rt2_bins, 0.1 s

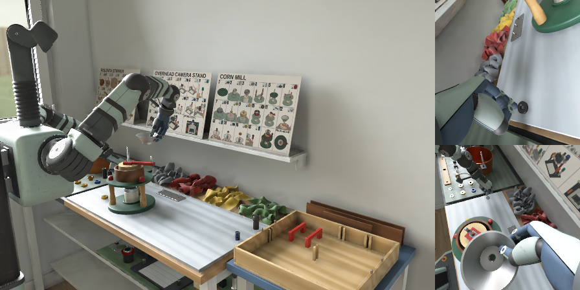R 511 -6 314, -63 10 -77, 69 53 -49, 0, tips 14 41 101, 16 50 105, 2 45 105, -10 50 101. L 562 348 48, 0 0 -100, -71 70 0, 0, tips 18 -36 68, 15 -37 103, 5 -36 63, -9 -34 55. Base. Camera -375 -1211 657, 70 66 -25, 68 -73 -1

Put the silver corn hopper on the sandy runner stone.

0 122 140 129 128 128 128 255 127 128 128 128 128 128 128 128 128 128 128 128 128 128 128 128 128 128 255 128 128 128 128 128 128 128 128 128 128 128 128 128 128 128
